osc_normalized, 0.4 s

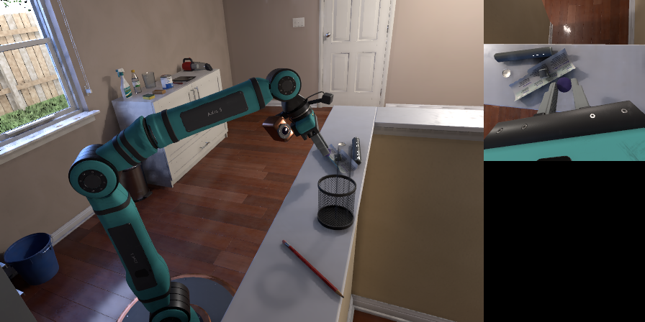R 196 548 1190, 25 43 -87, 87 -50 0, 27. Camera 881 75 1605, -84 27 -47, 36 93 -11

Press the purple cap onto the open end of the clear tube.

[0.006, -0.005, 0.072, 0.003, -0.011, -0.014, 0.65]
